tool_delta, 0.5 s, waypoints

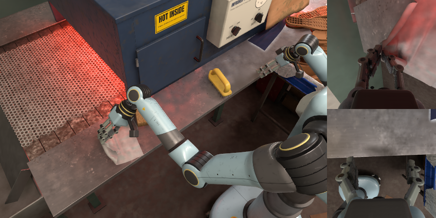R 485 871 873, -28 89 37, 79 -1 61, 104. L -228 846 481, -62 70 -35, 62 71 33, 2. Camera 934, 0 81 59, 100 0 0

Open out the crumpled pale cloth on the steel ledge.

R500499499 L499474508502500500498
